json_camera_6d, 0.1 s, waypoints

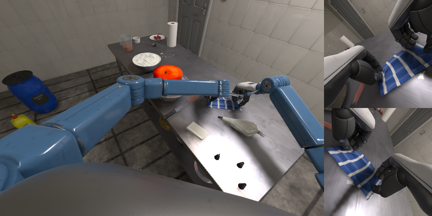R 523 -44 882, 9 64 76, -16 -74 65, 35, tips 21 39 177, 29 95 178, 6 95 178, -17 96 172, -39 99 155. L 349 -67 904, 4 53 85, -21 83 -51, 2, tips 21 -58 175, 30 -81 178, 6 -80 178, -18 -81 173, -39 -83 155. Camera 652, 0 -67 -75
{"right": {"position": [0.523, -0.044, 0.882], "rotation": [-0.982, 0.182, -0.038, -0.164, -0.744, 0.647], "gripper": 0.035, "thumb": [0.021, 0.039, 0.177], "index": [0.029, 0.095, 0.178], "middle": [0.006, 0.095, 0.178], "ring": [-0.017, 0.096, 0.172], "little": [-0.039, 0.099, 0.155]}, "left": {"position": [0.349, -0.067, 0.904], "rotation": [0.976, 0.163, -0.143, -0.214, 0.834, -0.508], "gripper": 0.002, "thumb": [0.021, -0.058, 0.175], "index": [0.030, -0.081, 0.178], "middle": [0.006, -0.080, 0.178], "ring": [-0.018, -0.081, 0.173], "little": [-0.039, -0.083, 0.155]}}

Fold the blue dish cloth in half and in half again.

{"right": {"position": [0.523, -0.040, 0.887], "rotation": [-0.981, 0.190, -0.049, -0.176, -0.739, 0.651], "gripper": 0.038, "thumb": [0.021, 0.036, 0.177], "index": [0.030, 0.095, 0.178], "middle": [0.006, 0.095, 0.178], "ring": [-0.017, 0.095, 0.172], "little": [-0.039, 0.098, 0.155]}, "left": {"position": [0.347, -0.060, 0.912], "rotation": [0.976, 0.165, -0.141, -0.213, 0.847, -0.487], "gripper": 0.010, "thumb": [0.022, -0.049, 0.178], "index": [0.030, -0.080, 0.178], "middle": [0.006, -0.079, 0.178], "ring": [-0.018, -0.081, 0.173], "little": [-0.039, -0.083, 0.155]}}
